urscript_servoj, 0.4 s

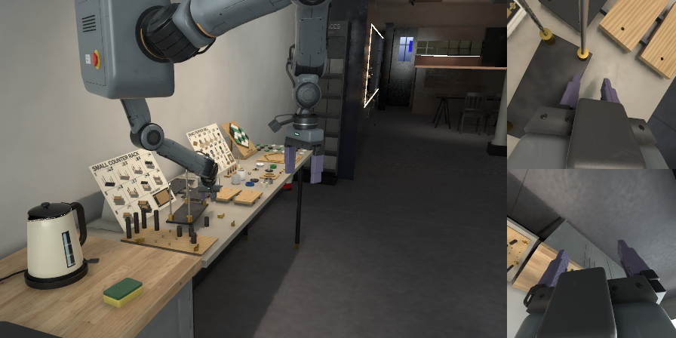R joints -44 118 20 130 -57 -1 145, 335 -364 396, 0 0 -100, 0 -100 0, 94. L joints 11 0 8 53 36 -35 24, 482 435 61, 28 50 -82, 88 -48 0, 41. Torso joints 785. Base. Camera -364 -1148 690, 55 79 -26, 83 -56 2
servoj([-0.7723, 2.0563, 0.3481, 2.2621, -0.9865, -0.0224, 2.5236]) # right
rq_move(0) # right
servoj([0.1980, -0.0043, 0.1449, 0.9204, 0.6327, -0.6077, 0.4266]) # left
rq_move(145) # left
set_torso([0.785])
set_base([0.000, 0.000, 0.0000])

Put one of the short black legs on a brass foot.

servoj([-0.7703, 2.0554, 0.3478, 2.2639, -0.9876, -0.0225, 2.5243]) # right
servoj([0.0527, -0.0516, -0.0256, 1.1052, 0.6117, -0.5980, 0.3337]) # left
set_base([0.000, 0.000, 0.0002])
